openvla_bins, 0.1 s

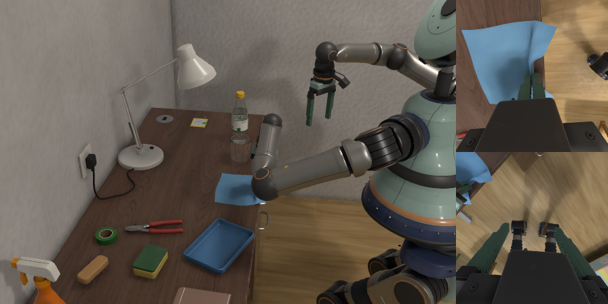R 303 -112 1617, -1 86 51, 80 -30 52, 80. L 96 104 1633, -18 84 51, 97 23 -3, 2. Camera 950, 1 -86 -51

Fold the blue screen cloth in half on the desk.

128 128 128 128 128 128 255 124 127 128 124 139 110 0
